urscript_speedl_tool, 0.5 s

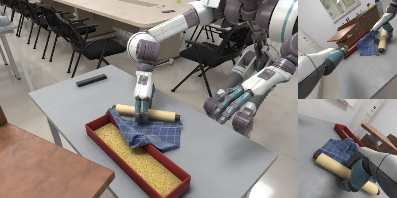R -22 561 755, 0 100 0, -28 0 -96, 57, tips 21 19 153, 30 96 155, 6 97 155. L 302 453 593, -12 99 -7, 85 14 51, 35, tips 72 -128 92, 38 -177 119, 6 -189 126. Base. Camera 1363, -1 55 84, 100 2 0

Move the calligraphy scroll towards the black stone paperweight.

speedl(in_tool([0.000, 0.000, 0.001, 0.00, 0.00, 0.00]), a=5) # right
rq_move(157) # right
set_thumb([0.000, 0.010, 0.000]) # right
set_index([0.000, -0.015, 0.000]) # right
set_middle([0.000, -0.010, 0.000]) # right
speedl(in_tool([0.000, 0.000, 0.000, 0.00, 0.00, 0.00]), a=5) # left
rq_move(180) # left
set_thumb([0.000, 0.000, 0.000]) # left
set_index([0.000, 0.000, 0.000]) # left
set_middle([0.000, 0.000, 0.000]) # left
set_base([0.000, 0.000, 0.000])
